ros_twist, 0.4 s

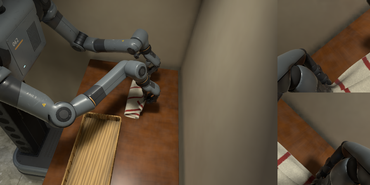R 636 40 87, -15 -3 -99, 98 13 -15, 0, tips 16 36 124, 24 49 124, 6 48 125, -13 47 121. L 626 222 85, -15 0 -99, -99 -1 15, 0, tips 16 -37 125, 24 -50 125, 6 -48 125, -13 -48 121. Base. Camera 609 -643 943, -2 64 -77, 99 12 8

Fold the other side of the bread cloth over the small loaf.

right_twist: {linear: {x: -0.006, y: -0.002, z: 0.015}, angular: {x: 0.03, y: -0.01, z: -0.02}}
right_gripper: {position: 0.000}
right_thumb: {thumb_x: 0.000, thumb_y: 0.000, thumb_z: 0.000}
right_index: {index_x: 0.000, index_y: 0.000, index_z: 0.000}
right_middle: {middle_x: 0.000, middle_y: 0.000, middle_z: 0.000}
right_ring: {ring_x: 0.000, ring_y: 0.000, ring_z: 0.000}
left_twist: {linear: {x: -0.004, y: -0.002, z: 0.015}, angular: {x: 0.00, y: 0.00, z: 0.00}}
left_gripper: {position: 0.000}
left_thumb: {thumb_x: 0.000, thumb_y: 0.000, thumb_z: 0.000}
left_index: {index_x: 0.000, index_y: 0.000, index_z: 0.000}
left_middle: {middle_x: 0.000, middle_y: 0.000, middle_z: 0.000}
left_ring: {ring_x: 0.000, ring_y: 0.000, ring_z: 0.000}
cmd_vel: {linear: {x: 0.000, y: 0.000}, angular: {z: 0.000}}
